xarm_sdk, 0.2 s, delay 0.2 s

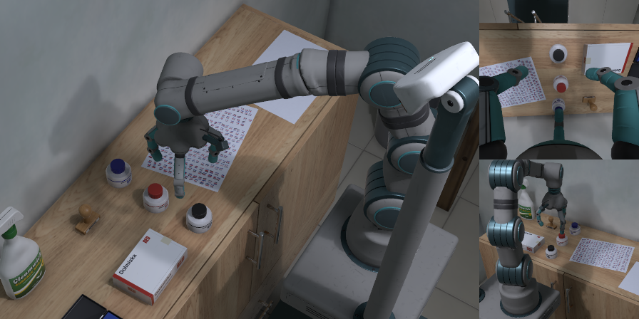R 468 125 982, -2 5 -100, 50 87 3, 121, tips 0 -75 179, 58 34 179, -59 34 179. Camera -168 1001 2431, 30 -53 -79, -85 -53 4
arm.set_servo_cartesian([467.9, 125.3, 981.7, 178.3, -2.6, 150.0])
arm.set_gripper_position(557)
arm.move_thumb(0.0, -75.5, 178.9)
arm.move_index(58.3, 33.8, 178.7)
arm.move_middle(-58.8, 33.8, 178.7)

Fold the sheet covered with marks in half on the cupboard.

arm.set_servo_cartesian([510.3, 50.1, 935.7, 178.2, -3.1, 137.6])
arm.set_gripper_position(564)
arm.move_thumb(0.0, -70.5, 178.9)
arm.move_index(61.5, 36.0, 178.5)
arm.move_middle(-61.8, 35.9, 178.5)
